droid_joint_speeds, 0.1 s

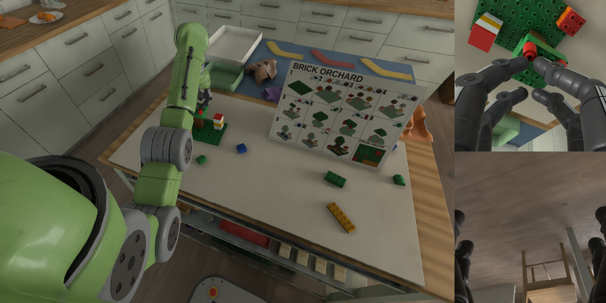R joints 75 -18 47 86 126 131 71, 157 -589 817, -6 -20 -98, 96 -27 0, 126, tips 18 -74 147, 18 74 147, -18 74 147, -18 -74 147. L joints 16 27 66 25 47 -136 -22, 630 377 1015, 16 12 -98, -58 81 0, 3, tips 18 10 147, 18 -10 147, -18 -10 146, -18 10 146. Torso joints 673. Base. Head 24 52. Camera 102 30 1512, 56 25 -79, 40 -92 0

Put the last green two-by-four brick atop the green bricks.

[0.00, 0.00, 0.00, 0.00, 0.00, 0.00, 0.00, 0.00, 0.000, 0.000, 0.000, 0.000, 0.000, 0.000, 0.000, 0.000, 0.000, 0.000, 0.000, 0.000, -0.04, 0.05, 0.11, -0.10, 0.07, -0.11, 0.12, 0.95, 0.000, 0.023, 0.000, 0.000, -0.026, -0.008, 0.000, -0.026, -0.004, 0.000, 0.025, -0.003, 0.000, 0.000, 0.000, 0.00, 0.00, 0.00]
